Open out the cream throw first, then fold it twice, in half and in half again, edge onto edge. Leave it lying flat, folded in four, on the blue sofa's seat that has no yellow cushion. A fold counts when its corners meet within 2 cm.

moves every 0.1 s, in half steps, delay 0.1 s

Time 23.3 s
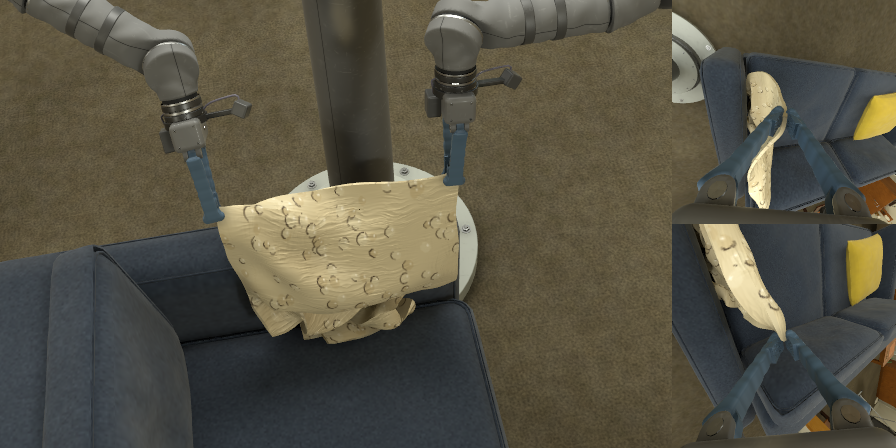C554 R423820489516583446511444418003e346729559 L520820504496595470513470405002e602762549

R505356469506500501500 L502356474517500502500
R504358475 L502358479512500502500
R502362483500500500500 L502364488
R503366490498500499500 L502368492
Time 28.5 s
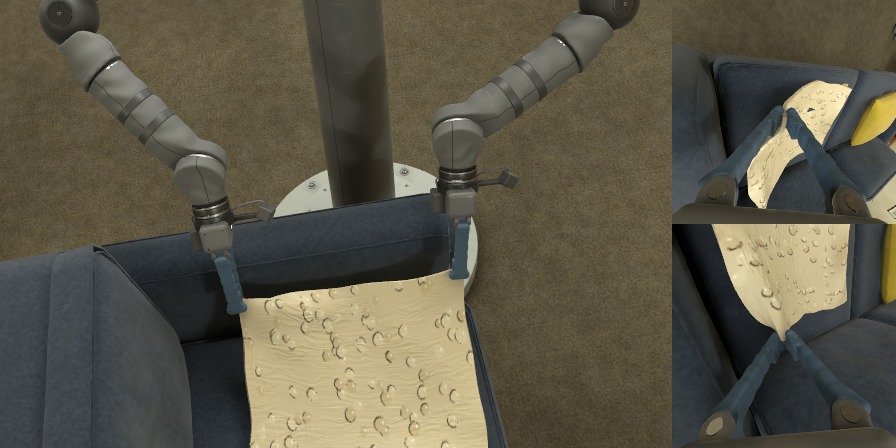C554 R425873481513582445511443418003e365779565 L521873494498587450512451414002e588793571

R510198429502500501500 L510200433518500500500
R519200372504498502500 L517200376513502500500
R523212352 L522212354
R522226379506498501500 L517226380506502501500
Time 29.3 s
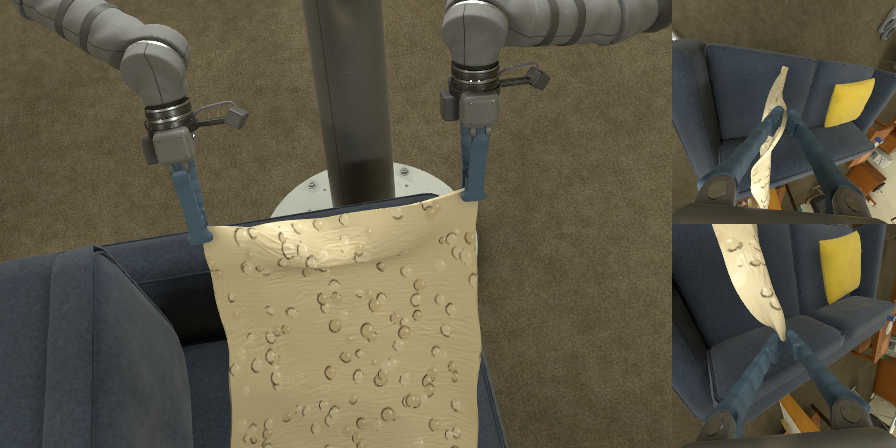C554 R428783456512585448511447416003e359727547 L524783470497592461513462408002e593757533

R489308587515498501500 L488308588e519340458
R490314571 L492314572e509344466
R496336525500500500500 L498336526500500500500e499370472
R507380465483500498500 L507380465483500498500e495418484
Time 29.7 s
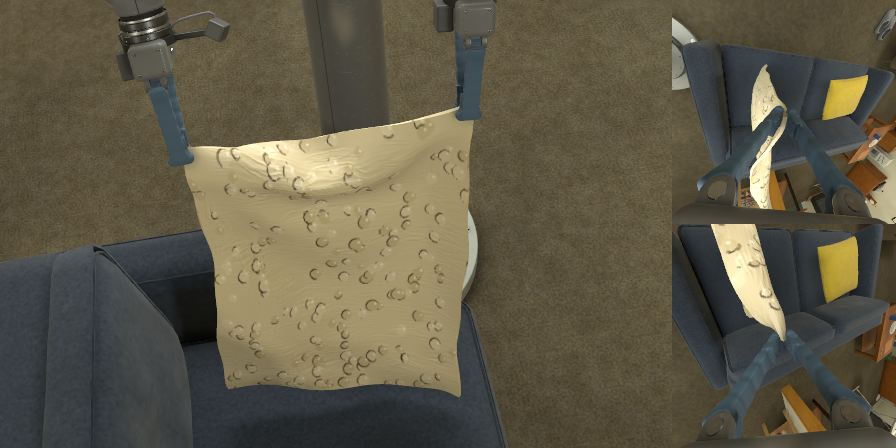C554 R426753467512587453512451413003e356708552 L523753481497593463513464408002e595733526

R515430397466500496500 L514430399466500496500e486486484
R524470328452500493500e548546455 L521470329452500493500e469560477
R531492279441500492500e570574439 L528492280443500493500e444616469
R535502259435500491500e589586433 L535502259439500491500
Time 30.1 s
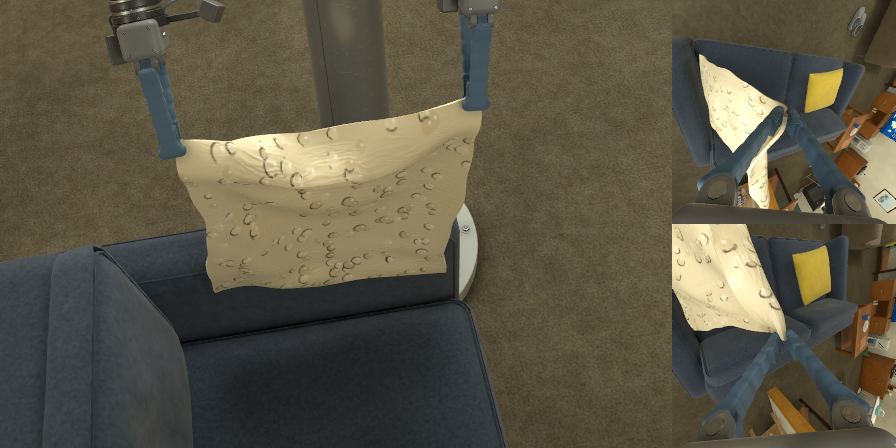C554 R429744451514578439511438423003e359708549 L525744465498586449512449415002e593731524

R530506281437500492500 L538510283444498491500
R525508317441500492500 L536512318448498491500
R519510346446500492500 L531514345454498492500
R520510357447500493500 L524512357456498493500
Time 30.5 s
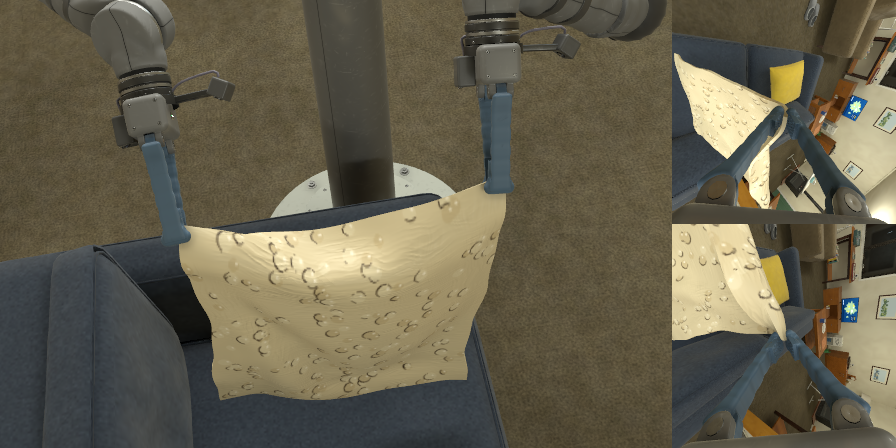C554 R434745415517553417507415448003e376722538 L530746429501567426509426433002e580753519

R518512361449502494500 L523512361459500492500
R519512363449502494500 L521512364459500492500
R515524397457500496500 L517522394463500492500e480542508
R511544440468500497500 L510544438471500496500e493548521
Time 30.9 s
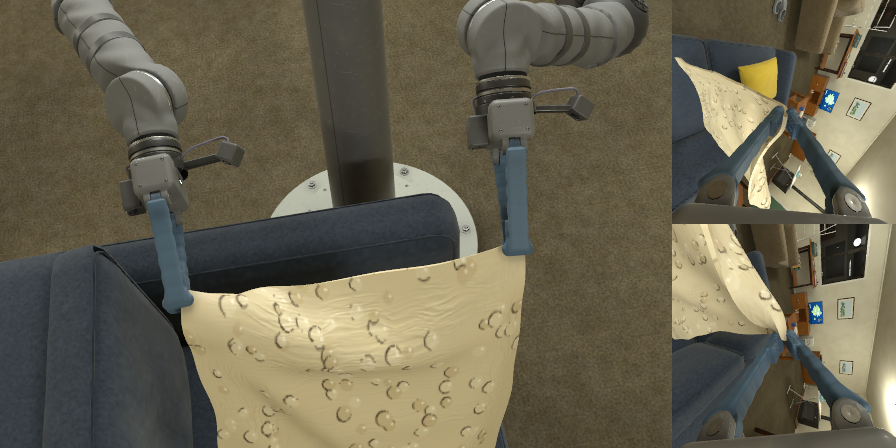C554 R436746396518532407503405468003e388729533 L533747410503553415507416447002e577757519

R501626498487500500500 L501624494485500499500
R494730546508500502500 L493726544502500501500
R489828578527500505500 L489824578517500502500
R486884596537500506500 L485882598528500503500
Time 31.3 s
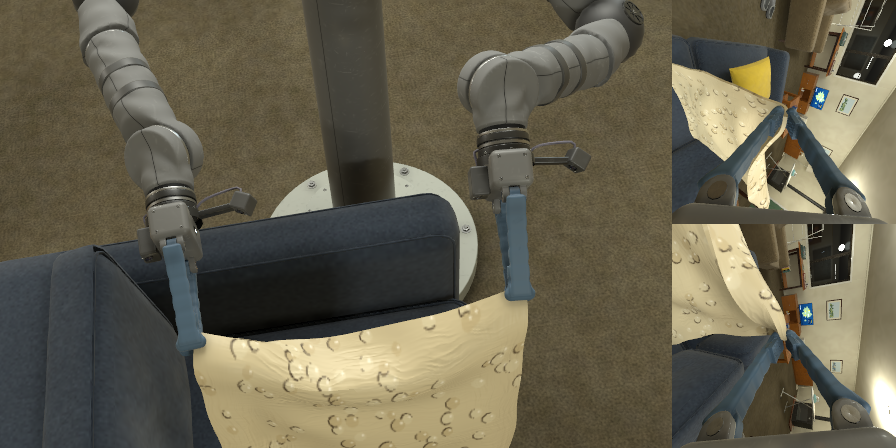C554 R436768395518527406504404473003e395742533 L533769408504547412507412453002e577767524

R484904627545500505500 L483904629536500505500
R480904661548500507500 L479904663544502507500
R470874710553500507500e462638591 L472874711548502507500
R463836754556500509500 L467836755551500506500
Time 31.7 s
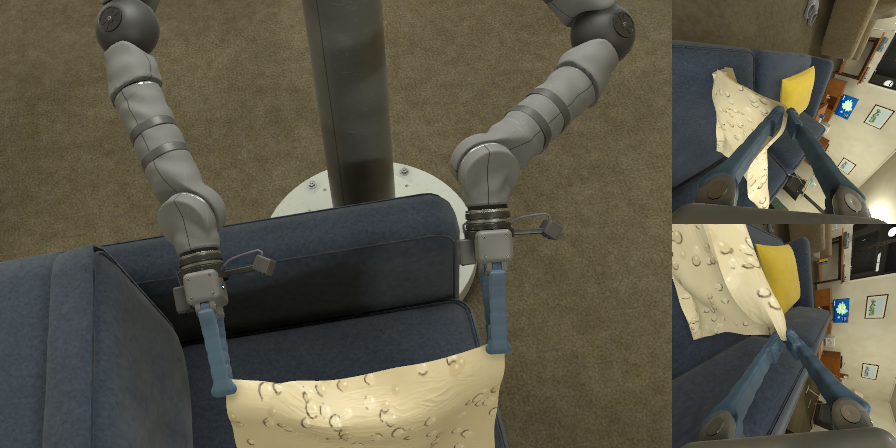C554 R433837419517552416507415449003e394773546 L529838432501566424509425435002e580788547

R465804763559500508500 L465802763551500506500
R467784746557500507500 L468780745551500506500
R477752697553498507500 L474762703548500507500
R483710646548498507500 L478740660542500506500
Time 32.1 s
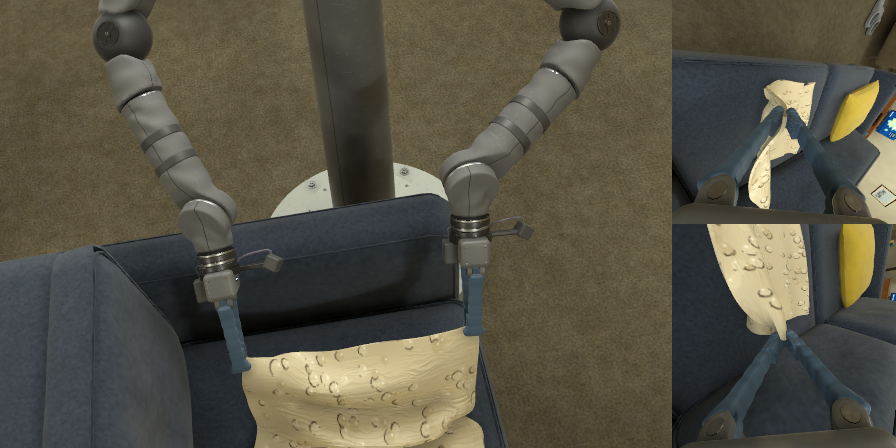C554 R428879453514572432510431428003e386786559 L525879467499581442511442419002e579797562

R488648593537500506500 L485696616531500505500
R490594554527500505500 L490644576520500501500
R493550526 L494588542511500501500
R496524512 L496544521
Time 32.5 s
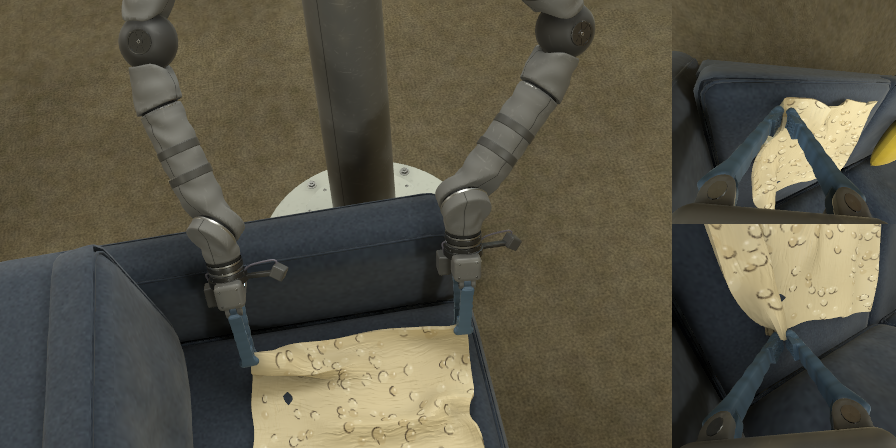C554 R426904469513585448512447416003e398791560 L522911486497590456512456411002e568805567

L499518506
hold
hold
hold
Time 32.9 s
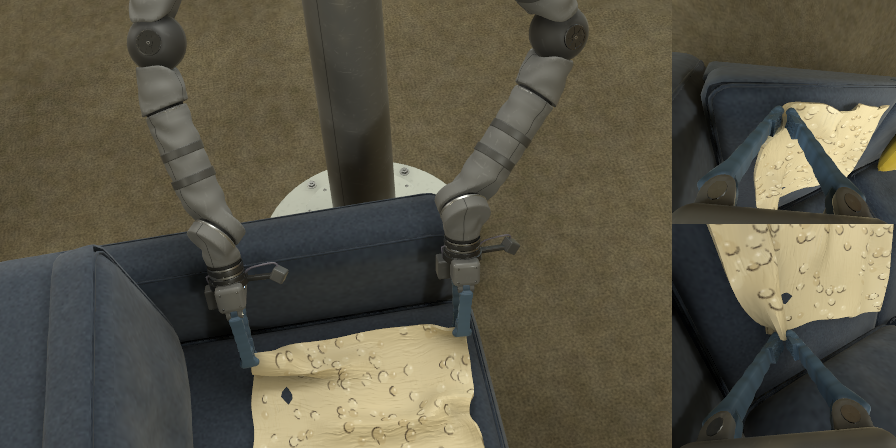C554 R426905470512585449512448415003e399791559 L522913487497590457512458410002e567805567

hold
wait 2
R497478514 L500464509492500498500
R495454527497500496500 L500428518488500498500
R490428540493500496500 L499392529481500497500
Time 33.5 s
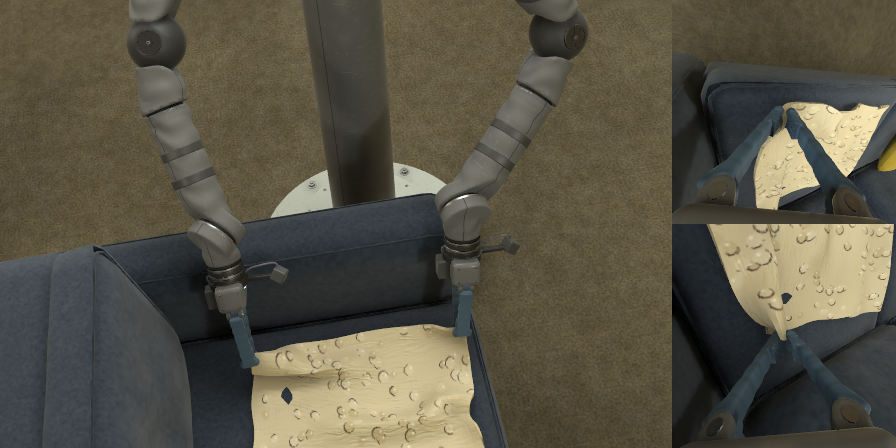C554 R426904470512586450512448415003e398791560 L522912487497590457512458410002e568805567

R490412546489498494500 L500378536477500497500
R489402553484498496500 L497372541472500497500
R486394558482498495500 L496372547471500496500
R486398567478500495500 L493378557469500495500
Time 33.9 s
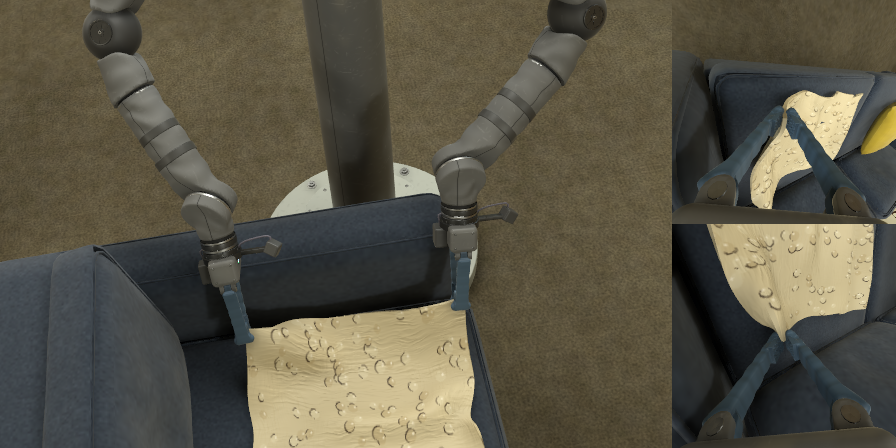C554 R425892477514583446511444418003e377790568 L522895492498585448511448415002e577802577

R484402575475500496500 L492390568467500494500e533482593
R484420587473500495500 L490410580467498494500e523484600
R484438595471500496500 L489432591466498496500
R484458604469500495500 L486454601466498496500
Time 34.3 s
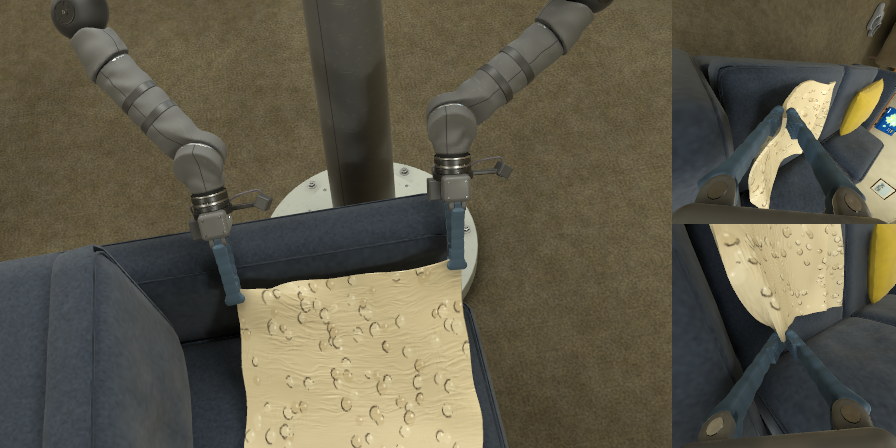C554 R423877488515576436510435425003e361790584 L521878502500576435510435424002e583799591

R484474609469500495500e466524644 L485470607466500496500
R489484587475500496500e479516615 L485482585472500497500
R494492555 L490490554
R499498524
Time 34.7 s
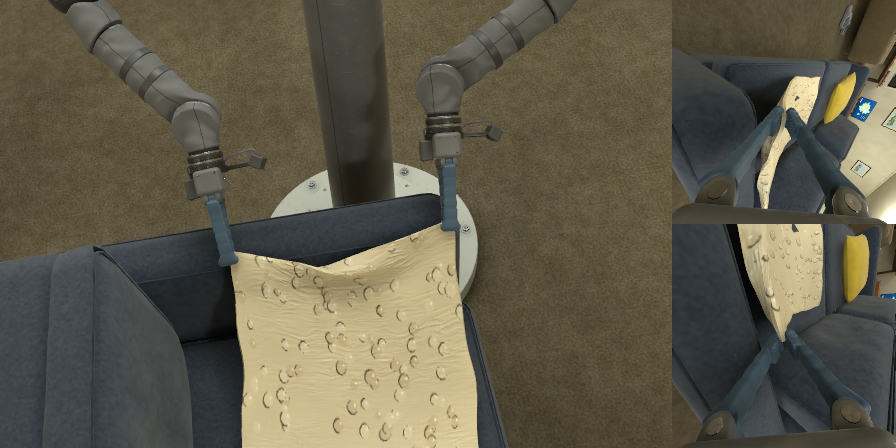C554 R420871504517565425509424436003e355793604 L519872517502564423509423436002e583797608

hold
R501502503498498499500
hold
hold
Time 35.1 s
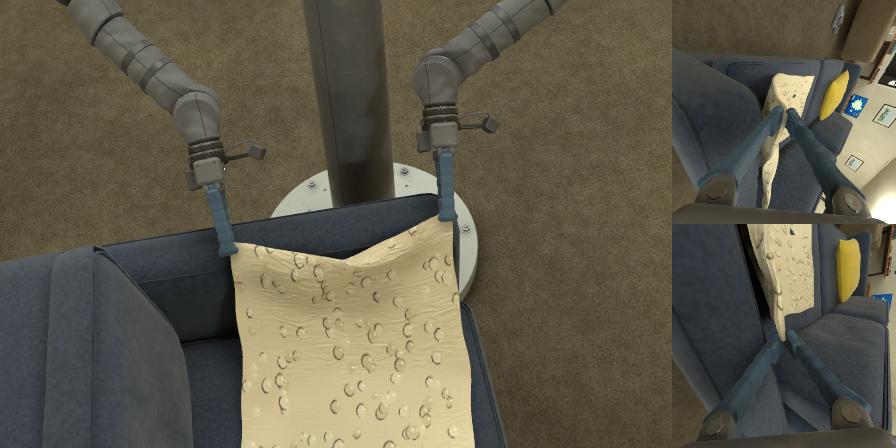C554 R420871506517562423508422438003e354794608 L518871520502561421509421439002e582797611

hold
hold
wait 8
R489492535 L491492536497502501500
R479486570 L479486570495504502500
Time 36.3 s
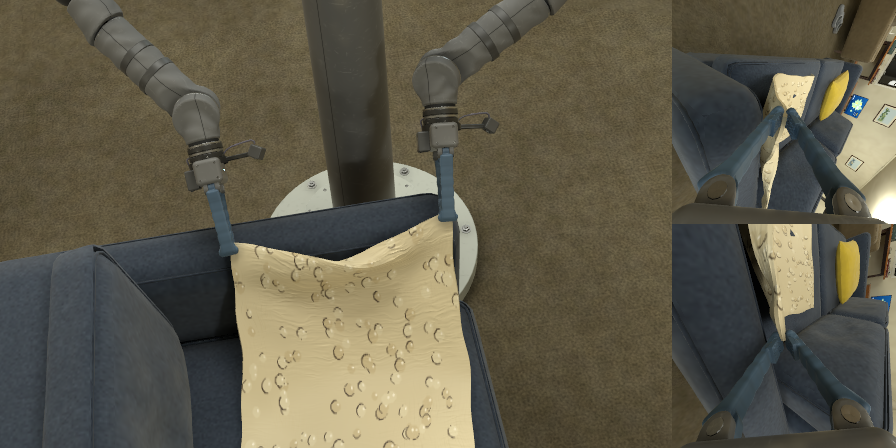C554 R420871507518562423509421439003e354794608 L518871520502561421508421439002e582797611

R471484604 L471482604494506503500
R469484617 L467484616493508505500
R468494623 L468494623496508507500e508470558
R467502629e470464597 L464502630498510508500
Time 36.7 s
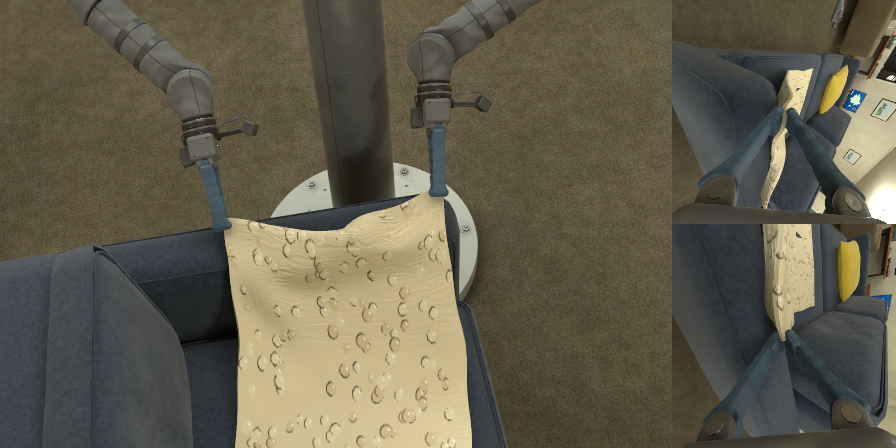C554 R416869522518562424509422438003e349791619 L514869535498559419508420441002e582794619

R469516630e477466592 L466516631503510508500
R471526629e484468587 L469528630504510509500
R476540620502502501500e494478573 L474540620507510508500
R480550609504500500500e502486562 L477552610509510509500
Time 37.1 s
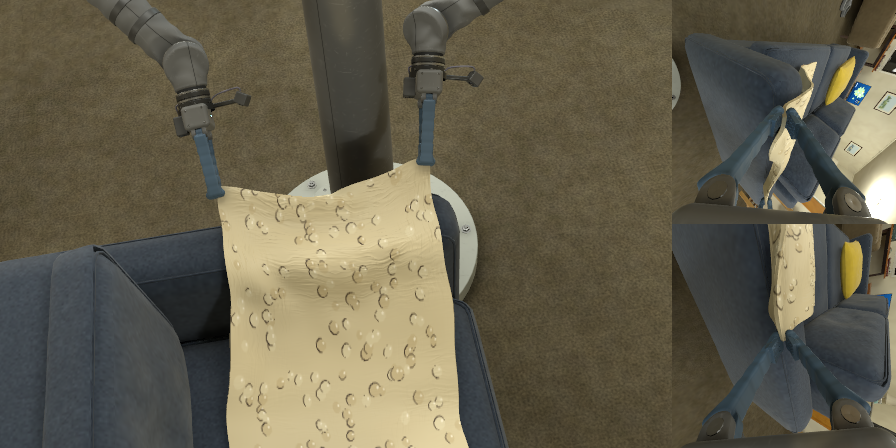C554 R411871542518562423509422439003e345785633 L509872555492560420508421440002e583790626

R484562600506500501500e510496550 L480562600511510510500
R486570592506500501500e515502541 L484570593512510511500
R488578584508500502500 L486578583512510511500
R490588576508500502500 L488588575513510509500
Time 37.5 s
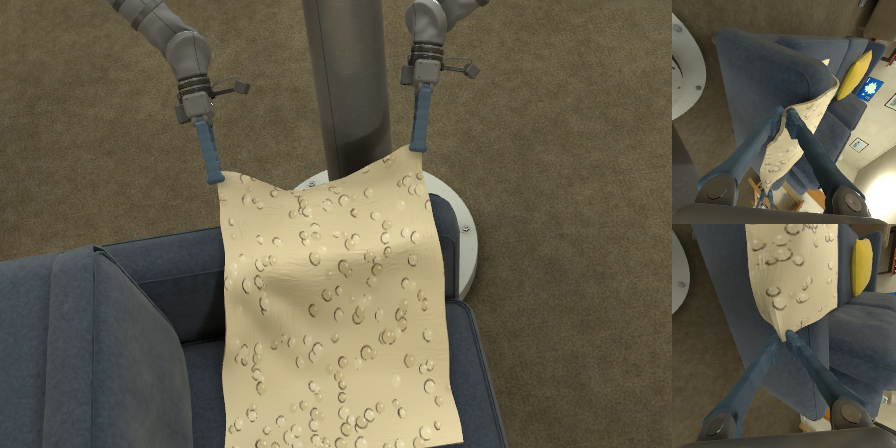C554 R408881557517564425509423436003e346784642 L506881571484563424509424436002e582789630

R490600562509500500500 L491600561512508508500
R493614553509500500490 L493614548511506506500
R494626537508500502500 L494628537511504506500
R495636531510500503500 L497636528510504503500
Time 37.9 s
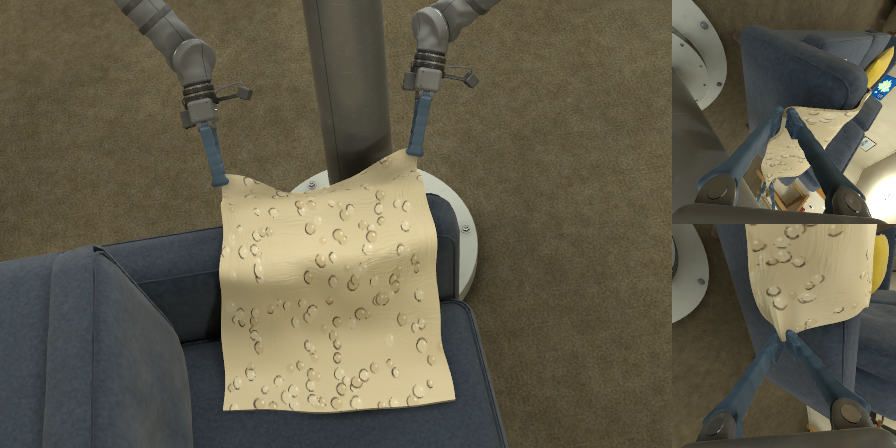C554 R407896567517567427509426434003e351788646 L504897580478565428510428432002e577793629

R496642525510500503500 L497642523510504503500
R495644522e578568450 L499642520510502503500
R497640523510500503500 L499640520511502501500
R496634521 L500634518511502501500
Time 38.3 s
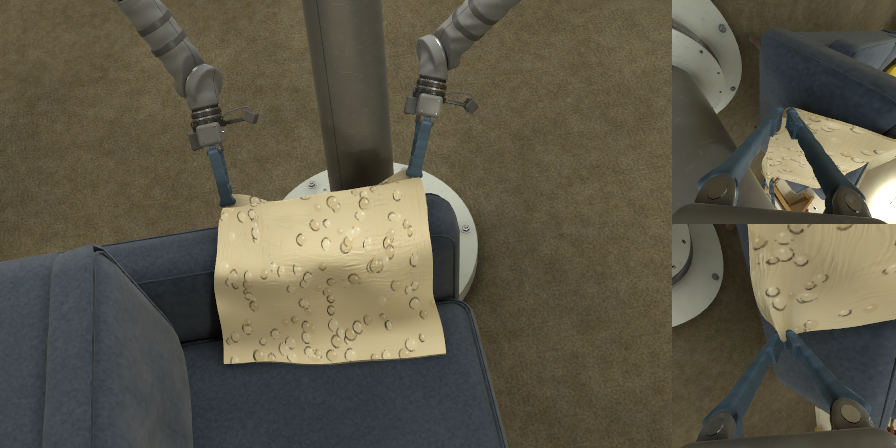C554 R407918571517569429509428432003e362798642 L503919584476567430510430429002e565803624

R496604516508500502500 L502604514
R495564509 L503564508
hold
hold
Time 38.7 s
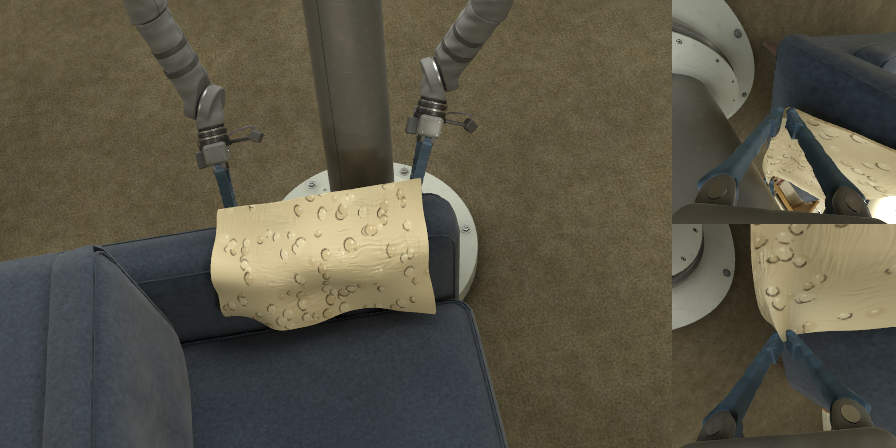C554 R406934573517571432510430429003e375808632 L503934586475569433510433427002e547811617

R499502502504502502500
hold
R499500502502500501500
hold
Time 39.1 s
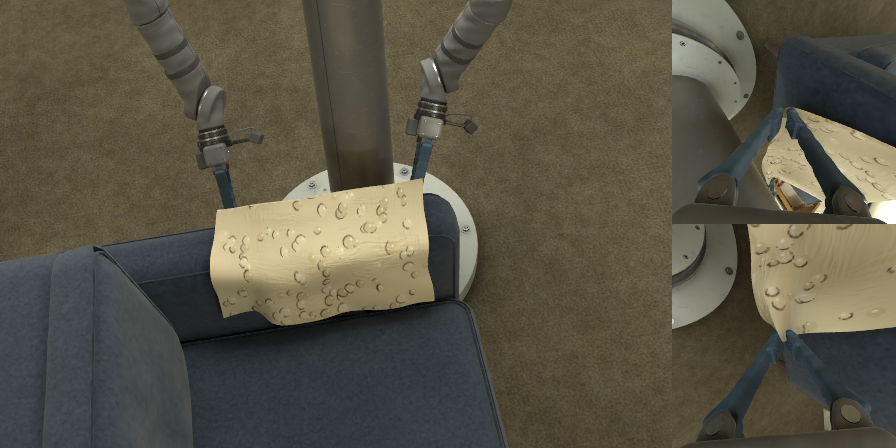C554 R406934573516572432510431428003e375808633 L503934586475570433510433426002e547811617

hold
hold
hold
hold
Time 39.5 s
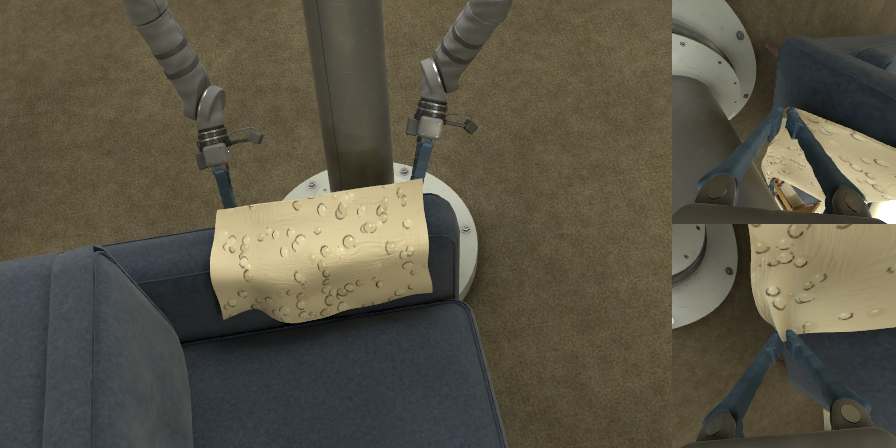C554 R406934573516572432510431429003e375808633 L503934586475570433510433426002e547811617

hold
hold
hold
hold
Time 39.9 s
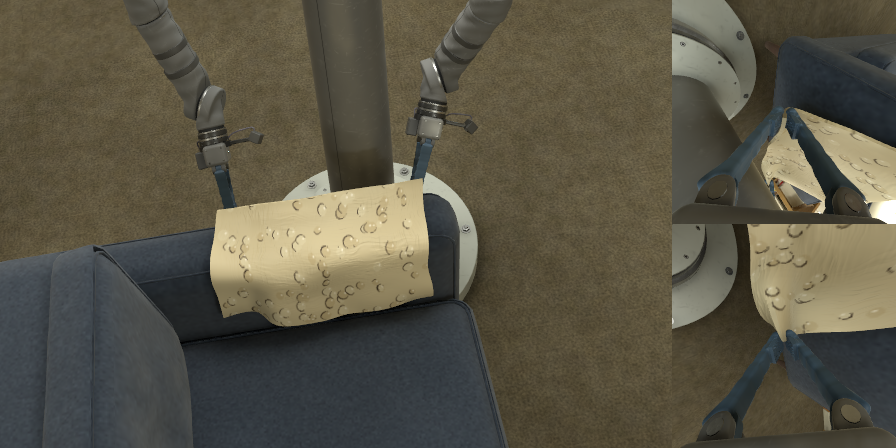C554 R406934573516572432510431429003e375808633 L503934586475570433510433426002e547811617

hold
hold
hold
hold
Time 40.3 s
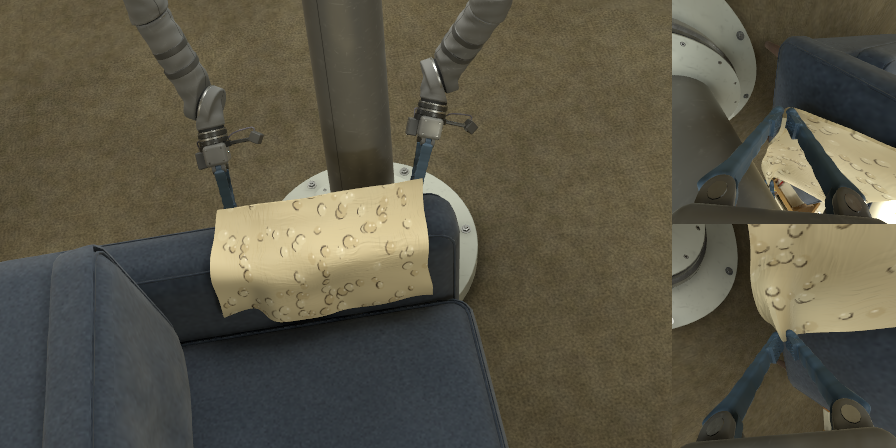C554 R406934573516572432510431429003e375808633 L503934586475570433510433426002e547811617

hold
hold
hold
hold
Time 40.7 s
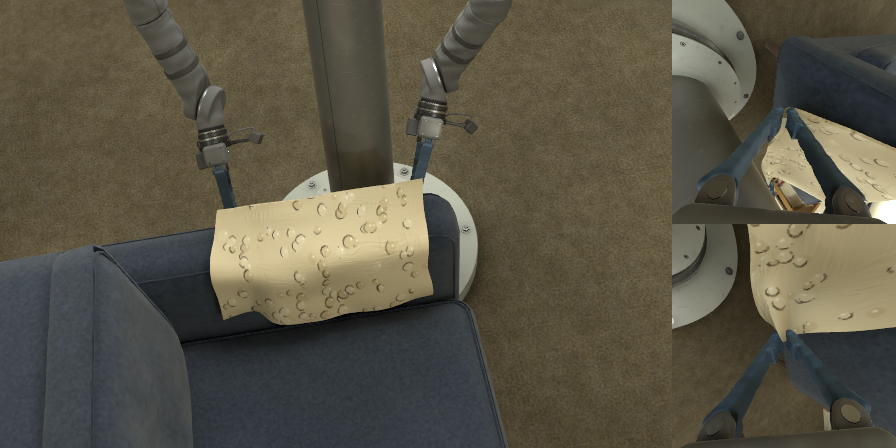C554 R406934573516572432510431429003e375808633 L503934586475570433510433426002e547811617

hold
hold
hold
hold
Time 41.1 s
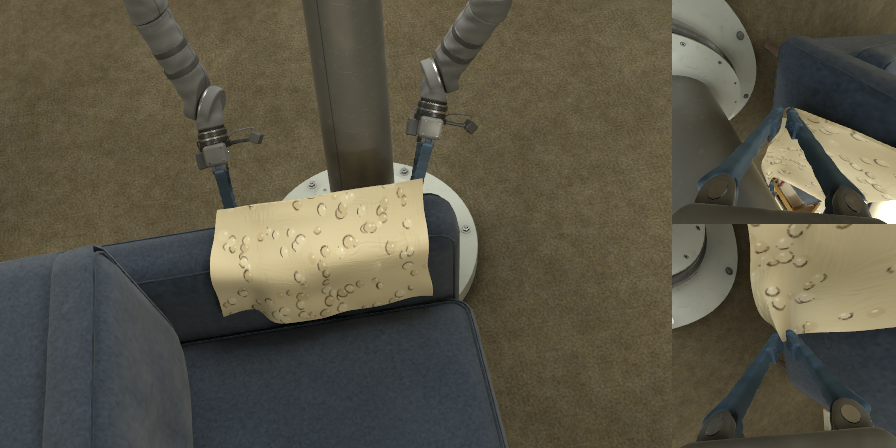C554 R406934573516572432510431429003e375808633 L503934586475570433510433426002e547811617

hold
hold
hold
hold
